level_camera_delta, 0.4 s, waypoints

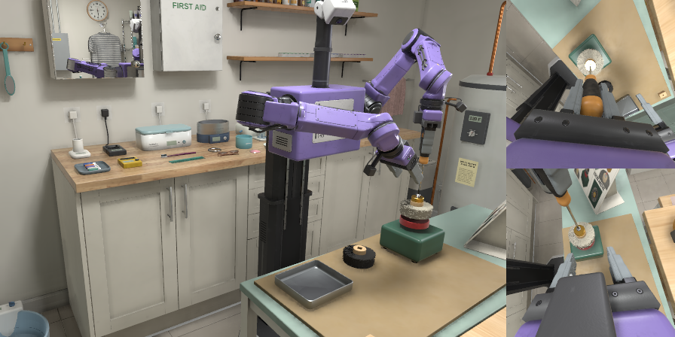R 461 349 1133, 58 71 40, 56 0 -83, 60. L 545 291 1232, 0 100 0, -22 0 -98, 30. Base. Camera 657, 1 29 96, 100 -2 0

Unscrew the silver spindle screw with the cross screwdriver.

R500500500 L500498500500500500491 B500500500
